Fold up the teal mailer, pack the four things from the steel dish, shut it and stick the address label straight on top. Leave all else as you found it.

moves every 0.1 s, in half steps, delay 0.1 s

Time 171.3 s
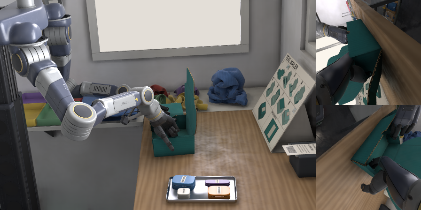C520 R497689658547580463512536593050t515514624i524579625m506579625r490540563l478539560e427633591 L499688719591541509490500600000t513460623i522449624m506448625r490457556l478458551e381665771

Rm500499500r500500505
Rt500499501i500499501m500501500 Lt506465481i497517492m499518489
Rt500491500i500509501m500510500 L498510498t503483494i499508497m499508496
Rt500483500i500520500m500521499r499500506 Lt500501500i499500500m500499500
R500520490t500484500i500521499m500519499 L498508496t500501500i499498500m501498500
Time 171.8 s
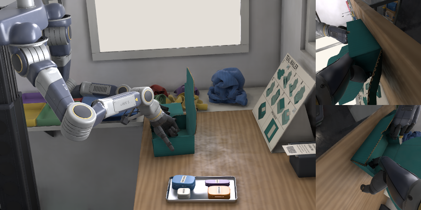C520 R497689658547580463512535593055t515511625i524581626m507582626r491539563l478539560e427633591 L499688719591541509490500599000t514461624i523449625m505448625r490457556l478458551e381665771

R498520492i500511499m500510499r499501507 Lt500502499i500496500m501497500
Ri500502500 L498508496t500502499i500496500m500496500
R500520494m500499500 L498508496t501509500i500490500m500489500r500501502l500501501
R500520496r500502507 L500498494500506502500t501516501i500482501m500482500r500500504l500500503
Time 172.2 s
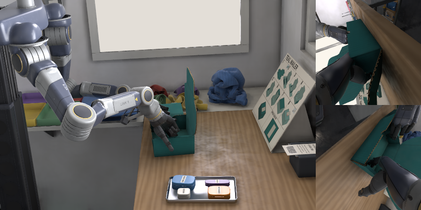C520 R497689658547580463513536593089t515495625i524599625m507599625r490539564l478539560e427633591 L499688719591540509490500600005t513465623i522445625m506444625r490457556l478458551e381665771

L504486494498506518500t501521501i501478501m500478500r500501505l500501504e510512466
R500518496r500502508 L502470498498504526500t501515500i501483500r500501503l501503504e518516448
R498516496r500502508 L492460508498502532500i501491500r500503504l501502505e528508470
R498504500500500504500 L486452516498500534500r500502504
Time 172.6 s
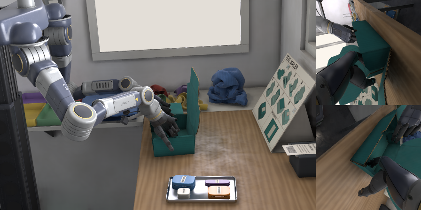C520 R497689658547580463513536593088t515495625i524599625m507599625r490539565l478539560e427633591 L498684719584554506493500600049t515485624i523422625m506421625r490459561l478461556e383667764

R498488506506496504500r500503507 L486446518498500534500
R500472508516490506500 L488444520496500534500r500500502l500500501
R500456508526486506500r500500499 L486444522494500534500
R500446512530486510500r500498496 L486448542492504530500
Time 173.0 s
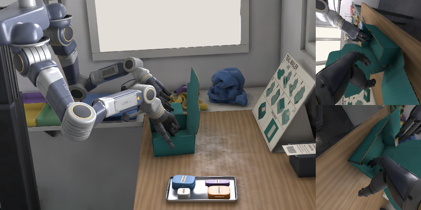C520 R497687659546583470508530595088t515495625i524599625m507598625r490542572l478539560e426632590 L495674722569572505493500600052t515487624i523420626m506420625r490460565l478461559e396663774

R504444516528488516500r500498496e510480494 L488454568486508526500
R506454534524488520500r500499497e530482512 L492468586480512520500
R506466558520490522500r500500498e544488530 L496484592474514514500
R506480574514494522500 L498498590470516508500
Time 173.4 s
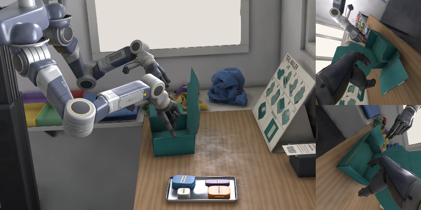C520 R498676664539592492497510599088t515495625i524599626m507598625r490540568l478539560e428629589 L493665735553585494498508600052t515487624i523420626m506420625r490460565l478461559e403655786

R508490580510498522500 L498508582470516504500
R506508568508498518500 L498514576470516502500
R502526548504498512500 L498514572470516500500
R500544524502500506500 L498508548480512500500
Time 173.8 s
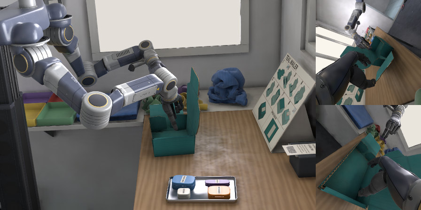C520 R500674681523597502492500600088t515495625i524599626m507598625r490540567l478539560e439628599 L492666752547582468510531595052t515487624i523420626m506420625r490460565l478461559e402653789

R498558504502500502500e496522516 L498504516492504500500
R498570490e488526510
R498572484e484530510
R498558488e488526510 L498500498
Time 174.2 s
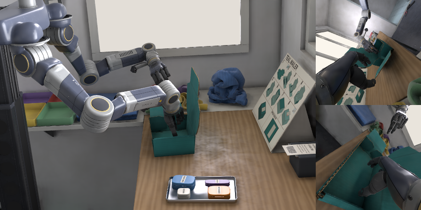C520 R500686684520598503492499600088t515495625i524599626m507598625r490540567l478539560e439632604 L492667758545578458514541590052t515487624i523420626m506420625r490460565l478461559e404652790

R498538494
R498526498
R498524498
R498522498
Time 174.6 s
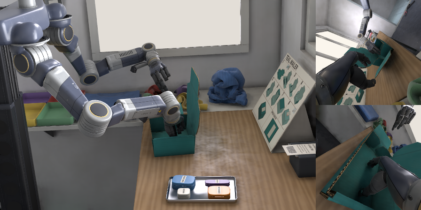C520 R500696682520598504492498600089t515495624i524599626m507598625r490540567l478539560e437637605 L492667758545579458514540590052t515487624i523420626m506420625r490460565l478461559e404652790

hold
Rt501501500
Ri501500500
hold
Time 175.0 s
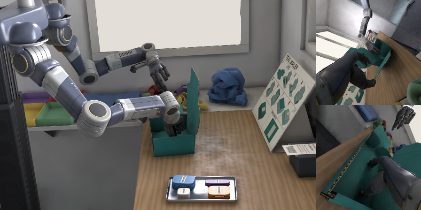C520 R500696682521598504492498600089t514494624i523598626m507598625r490540567l478539560e437637606 L492667758545579458514540591052t515487624i523420626m506420625r490460565l478461559e404652790

R498522496t501502500 L500522506500500506500
L500552516500500514500
L498568518500500516500
Rt502503501 L498570512500500514500e508498500
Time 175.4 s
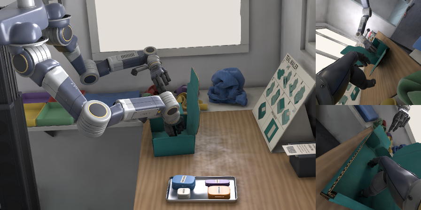C520 R500696682521598504492497600090t514494624i523599625m507598625r490540567l478539560e437637606 L492674761540582458511541591052t515487624i523420626m506420625r490460565l478461559e405651790

L500558498498500508500e506500498
L502538482494502502500
Rt502504501 L504514468492504500500
L504490462490504498500
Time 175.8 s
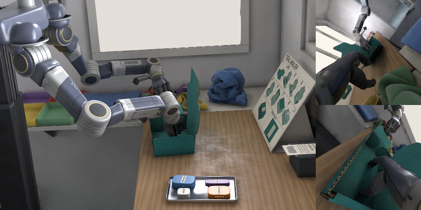C520 R500696682521598504492498600089t514494624i523598625m507598625r490540567l478539560e437637606 L492685759535582455510545589051t515487624i523420626m506422625r490460565l478461559e407652789

L506476454490504492500
L508468452488506488500m501497501
L508466448492504488500m501496501
Rt503505501i502500499 L506466442496502490500
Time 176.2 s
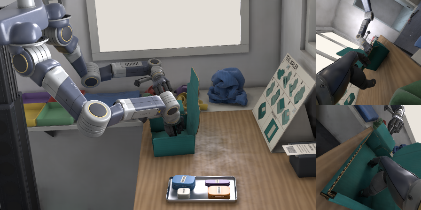C520 R500696682521598504492498600089t514494624i523599625m507598625r490540567l478539560e437637606 L493679750538575447517551584052t515487624i523420626m506421625r490460565l478461559e408654786

L504470438500502492500
Ri501500500 L504474436502500494500e496508488
Ri501499501 L506482436500500494500m500501500e498508488
L506490436e504508484
